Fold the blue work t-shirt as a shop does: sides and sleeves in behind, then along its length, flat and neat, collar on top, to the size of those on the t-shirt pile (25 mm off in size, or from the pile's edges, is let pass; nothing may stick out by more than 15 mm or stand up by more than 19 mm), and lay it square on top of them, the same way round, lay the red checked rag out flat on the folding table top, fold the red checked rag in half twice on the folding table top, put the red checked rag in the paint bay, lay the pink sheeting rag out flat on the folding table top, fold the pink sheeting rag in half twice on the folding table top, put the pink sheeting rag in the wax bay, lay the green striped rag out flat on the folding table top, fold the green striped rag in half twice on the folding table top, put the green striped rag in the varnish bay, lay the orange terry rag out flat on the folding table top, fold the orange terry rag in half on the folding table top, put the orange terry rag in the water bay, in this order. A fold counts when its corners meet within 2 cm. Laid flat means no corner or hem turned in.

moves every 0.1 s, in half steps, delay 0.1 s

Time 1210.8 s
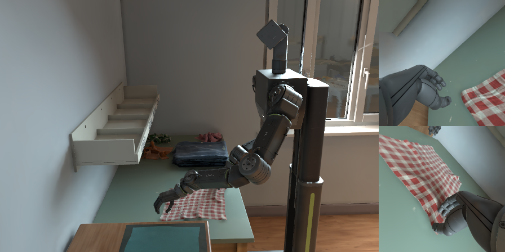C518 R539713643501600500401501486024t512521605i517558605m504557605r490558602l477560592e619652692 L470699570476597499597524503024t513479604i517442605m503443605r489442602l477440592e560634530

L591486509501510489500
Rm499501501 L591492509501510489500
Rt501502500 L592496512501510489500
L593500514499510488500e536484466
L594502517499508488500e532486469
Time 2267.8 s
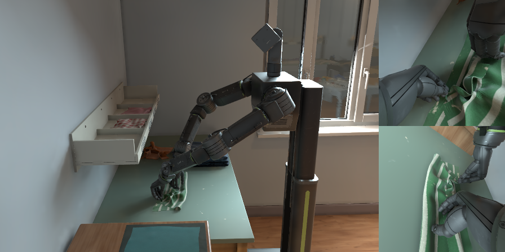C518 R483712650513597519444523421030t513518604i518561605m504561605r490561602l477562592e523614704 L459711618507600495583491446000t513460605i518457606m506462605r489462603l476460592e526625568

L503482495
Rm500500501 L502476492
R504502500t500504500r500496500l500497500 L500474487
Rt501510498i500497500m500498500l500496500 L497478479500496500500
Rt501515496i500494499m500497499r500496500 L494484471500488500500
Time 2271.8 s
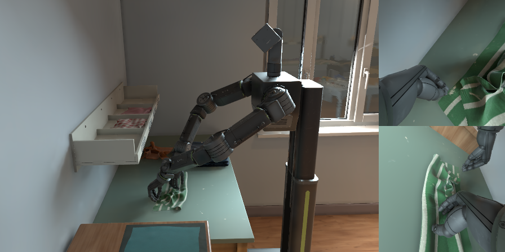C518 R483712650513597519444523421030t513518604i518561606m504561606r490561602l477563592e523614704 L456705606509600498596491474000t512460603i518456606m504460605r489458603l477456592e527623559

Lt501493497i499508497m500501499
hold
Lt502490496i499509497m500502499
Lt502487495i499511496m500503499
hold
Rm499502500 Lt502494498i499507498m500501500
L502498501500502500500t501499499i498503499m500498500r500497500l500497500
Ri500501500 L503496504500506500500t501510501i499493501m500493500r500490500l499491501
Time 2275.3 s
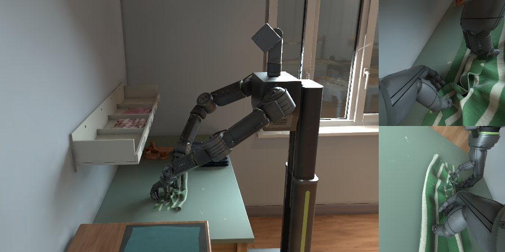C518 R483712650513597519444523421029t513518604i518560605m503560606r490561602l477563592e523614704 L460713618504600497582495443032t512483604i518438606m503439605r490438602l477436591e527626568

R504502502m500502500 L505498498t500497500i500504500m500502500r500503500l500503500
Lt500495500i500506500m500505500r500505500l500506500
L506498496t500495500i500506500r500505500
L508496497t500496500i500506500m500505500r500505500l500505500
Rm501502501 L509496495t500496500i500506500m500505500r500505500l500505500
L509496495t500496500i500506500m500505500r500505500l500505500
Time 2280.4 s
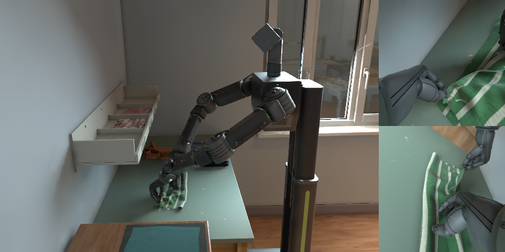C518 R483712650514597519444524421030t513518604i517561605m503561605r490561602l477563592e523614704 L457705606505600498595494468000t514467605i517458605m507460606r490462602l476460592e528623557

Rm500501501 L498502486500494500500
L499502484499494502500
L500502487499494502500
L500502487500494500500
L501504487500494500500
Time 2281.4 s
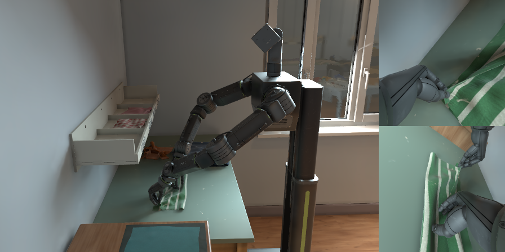C518 R483712650513597519444523421030t513518604i517561605m503561605r490561602l477563592e523614704 L457708601505600499597495476000t514467605i517458605m507460606r490462602l476460592e529624556

L502510490500496500500
L502498501500500500500
L501492503500500500500
Ri501501500
hold
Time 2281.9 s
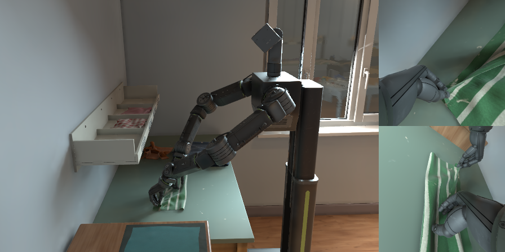C518 R483712650513597519444523421030t513518604i518561605m503561605r490561602l477563592e523614704 L457708601506600498597494477000t514467605i517458605m507460606r490462602l476460592e529625556

hold
Rm500500501
Rt500497500i500504500m500503500r500503500l500503499 L501498498500498500500
R504498500t500491500i500510500m500510500r500508500l500507500
R504494500t500486501i499518500m500517500r500513500l500513499 L501498498
R504484500t500487500i499520499m500519499r500512500l500511499
R504474500t500492500i499517498m500516499
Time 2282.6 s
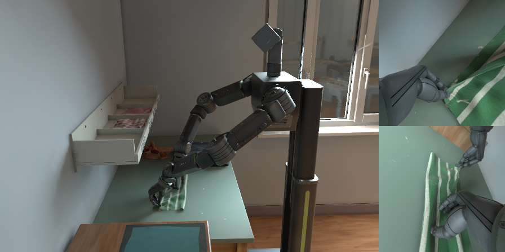C518 R483711650514597519444524421056t513507605i518576605m503575605r490573602l477575591e523613704 L457708600506600498597494478000t514467605i517458605m507460606r490462602l476460592e529625556

R502466496498502504500i500509499m500510499
R497462492494508508500i500497500m500499500
R493468488490514513500i500492501m500493501
R492476483486520516500
R490484480484522519500
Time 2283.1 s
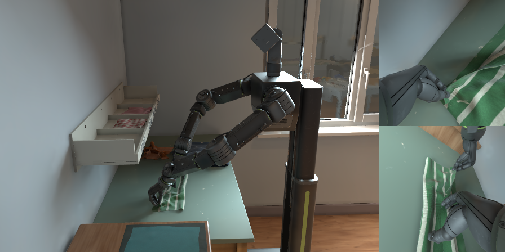C518 R482705649510598516439518423063t512503604i517578605m503579605r490576602l477577591e524610708 L457708600506600498597494478000t514467605i517458605m507460606r490462602l476460592e529625556

R488488479482524520500m500498500 L503498499
R488490479482524520500
R489494482484524521500
R487494481484524521500
R487496481483524523500
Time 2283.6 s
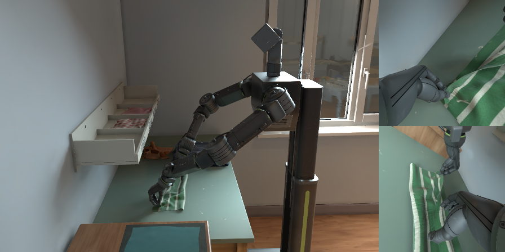C518 R479703644498600503426501433061t513503604i517576605m503576605r490576602l477577591e530620713 L457708600506600498597494478000t514467605i517458605m507460606r490462602l476460592e529625556

R484494477483524523500
R483494475483524523500
R482494472484524521500
R483496470484524521500
R483496466484522519500e527550466
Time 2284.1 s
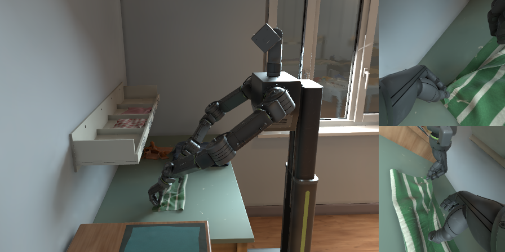C518 R474702638482598492416480449061t513503604i517576605m503576605r490576602l477577591e538632711 L457708600506600498597494478000t514467605i517458605m507460606r490462602l476460592e529625556

R482498463487520518500e521544459
R483508461490514513500
R486520463
R489528471
R493530477
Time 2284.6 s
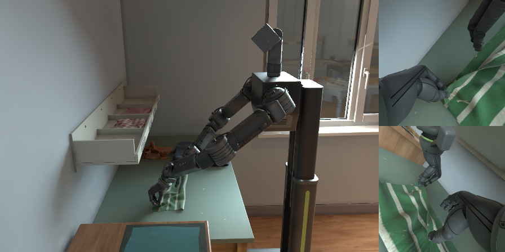C518 R470704630473595487414470459061t513503604i517576605m503576605r490576602l477577591e541639703 L457708600506600498597494478000t514467605i517458605m507460606r490462602l476460592e529625556

R496526485
R501520489
hold
hold
hold
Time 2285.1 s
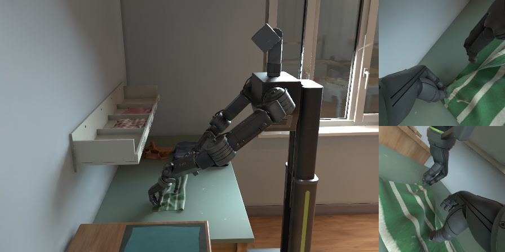C518 R470708628473595487414470459061t513503604i517576605m503576605r490576602l477577591e541641698 L457708600506600498597494478000t514467605i517458605m507460606r490462602l476460592e529625556

hold
R499498497
R496498494
R493498488
R491498482
R489496477
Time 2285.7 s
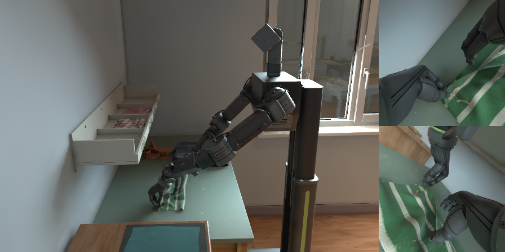C518 R468708626473595487414470459061t513503604i517576605m503576605r490576602l477577591e541641696 L457708600506600498597494478000t514467605i517458605m507460606r490462602l476460592e529625556

R486496474
R481498475
R477498478
R473500483
R471498486
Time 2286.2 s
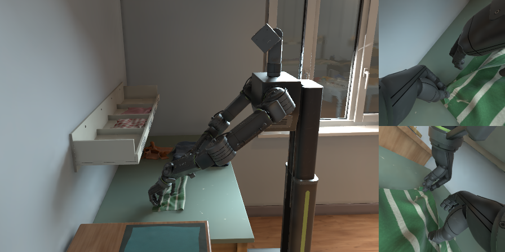C518 R463708621473595487414470459061t513503604i517576605m503576605r490576602l477577591e538640689 L457708600506600498597494478000t514467605i517458605m507460606r490462602l476460592e529625556

R470500493
R470500497
R468500503
R468498507499502502500
R475498515
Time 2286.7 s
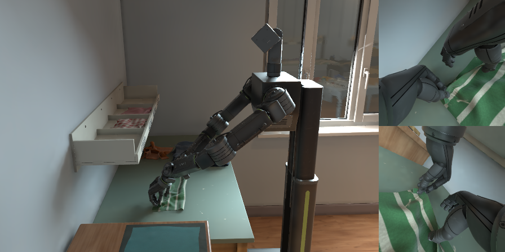C518 R456709621473595487414470459061t513503604i517576605m503576605r490576602l477577591e536638682 L457708600506600498597494478000t514467605i517458605m507460606r490462602l476460592e529625555

R484498521
R493498530
R497498534
R501498536
R503498537
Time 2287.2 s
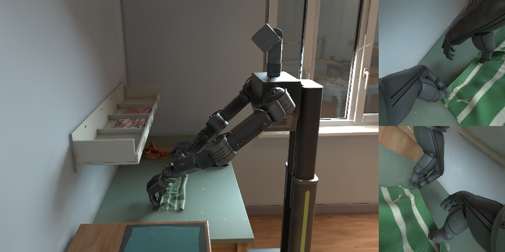C518 R454709626472595487414469460061t513503604i517576605m503576605r490576602l477577591e536637684 L457708600506600498597494478000t514467605i517458605m507460606r490462602l476460592e529625555

R503496537e495492531
R504498539
R503498537
R505500537
R505500536
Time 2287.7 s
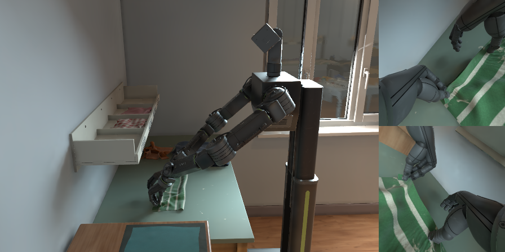C518 R454709633472595487414469460061t513503604i517576605m503576605r490576602l477577591e535637691 L457708600506600498597494478000t514467605i517458605m507460606r490462602l476460592e529625556

R506500534
R506498534
R506498534
R505498536
R505500537
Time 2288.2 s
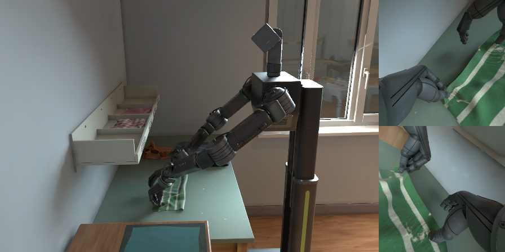C518 R455709641472595487414469460061t513503604i517576605m503576605r490576602l477577591e537637698 L457708600506600498597494478000t514467605i517458605m507460606r490462602l476460592e529625556

R506498538
R507498536
R505498536
R505498536
R505498537
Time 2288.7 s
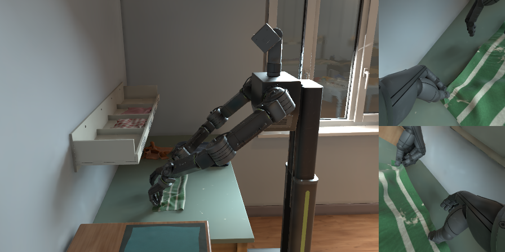C518 R456709649472595487414469460061t513503604i517576605m503576605r490576602l477577591e538636704 L457708600506600498597494478000t514467605i517458605m507460606r490462602l476460592e529625556

R505498537
R503498537
R501498536
R501498536
R502498534
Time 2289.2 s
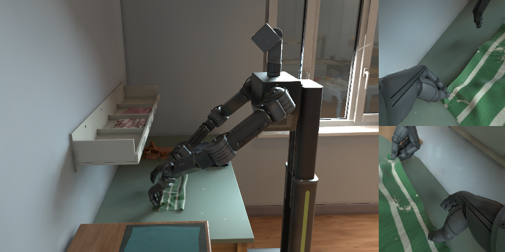C518 R456709655472595487414469460061t513503604i517576605m503576605r490576602l477577591e539635709 L457708600506600498597494478000t514467605i517458605m507460606r490462602l476460592e529625556

R504498530
R504498529
R503498521
R502500514
R503500508
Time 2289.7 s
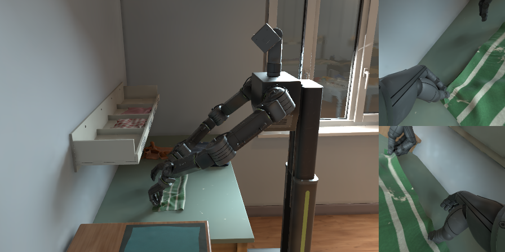C518 R456709661472595487414469460061t513503604i517576605m503576605r490576602l477577591e540634712 L457708600506600498597494478000t514467605i517458605m507460606r490462602l476460592e529625556

hold
R502498501
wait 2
R503494499
R504492500 L504500500
R504486500 L505502498
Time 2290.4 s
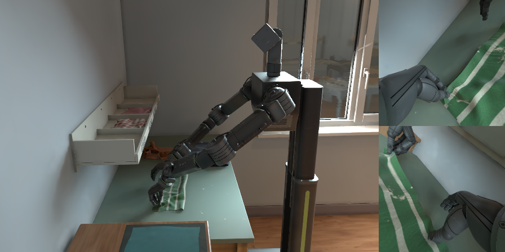C518 R456708661472595487414469460061t513503604i517576605m503576605r490576602l477577591e540634713 L457708600506600498597494478000t514467605i517458605m507460606r490462602l476460592e529625556

R506480501 L505506498
R507472499 L504508495
R506468501 L504510495
R506468501 L505508494
R506470501e488474516 L505508494
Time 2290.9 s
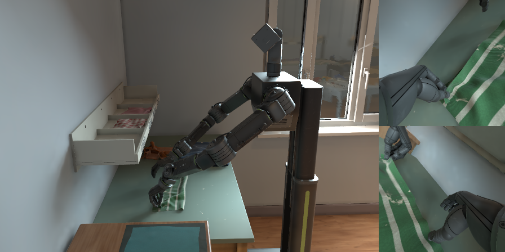C518 R457703661472595487414469460061t513503604i517576605m503576605r490576602l477577591e540631716 L457710599506600498597494478000t514467605i517458605m507460606r490462602l476460592e530626556

R504476500e488478512
R503482499e490484507 L504504497
R503490499
hold
R503496499
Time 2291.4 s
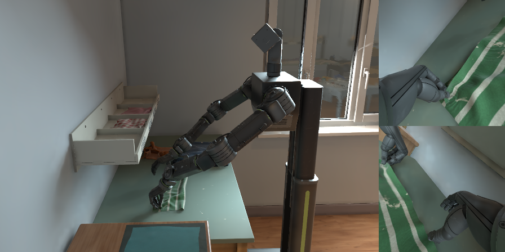C518 R457700661472595487414469460061t513503604i517576605m503576605r490576602l477577591e539628719 L457711599506600498597494478000t514467605i517458605m507460606r490462602l476460592e530626556

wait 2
Lt501478491i500512495m497506497r500498500l500498501
Lt500491496i500501499m497497499r500494500l499492501
Lt499507499i500488500m499486500r499481502l499485501
Lt499512499i499484500m500486500r499481500l500484500
Lt499515499i500484499m500484499r500486499l501486499
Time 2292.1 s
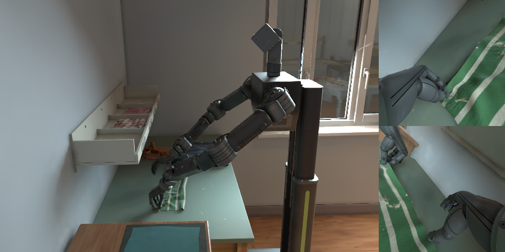C518 R457700661472595487414469460061t513503604i517576605m503576605r490576602l477577591e539628719 L457711599506600498597494478003t513468604i517453606m504452606r489451604l475450593e530626556

Lt500510500i500491500m499491499l501493499
Lt500504500i500497500m499496500l501496499
Lr500499500
Lt500499500i500501500
hold
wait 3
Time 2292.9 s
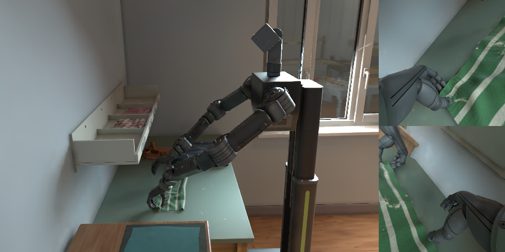C518 R457700661472595487414469460061t513503604i517576605m503576605r490576602l477577591e539628719 L457711599506600498597494478026t513480604i518441605m503441606r489441602l477439591e530626556

hold
R502494501t500505500i500494500m500495500r500495500l500493501 L503494495
R503488504 L501492487
R505480509t500505500i500494500m500495500r500495500l500494500 L500486476
R507472514503498499500t500505500i500494500m500495500r500495500l500497500 L499480469
R511470525504492495500t500505500m500495500r500495500 L501472465
R513470535507484490500t500502500i500499500m500499500 L502466468
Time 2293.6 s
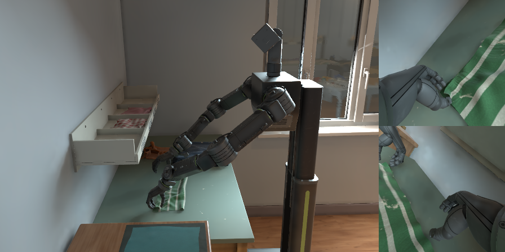C518 R458696663473595488414470459045t513510604i517567605m504568605r490569602l477569592e538625722 L457708594506600498597494478026t513480604i518441605m503442606r489441602l477439591e530624552

R515474538508478484500t500509500i500496500m500498500 L506464474
R517476539509474480500t500501500i500499500m500499500 L508464482
R518476537511472481500t500509499i500495500m500496500 L511460485501500503500
R520476533510470483500t500497500i501501500m500499500 L517452488
R521476530511472485500 L522444490502500505500e510472456
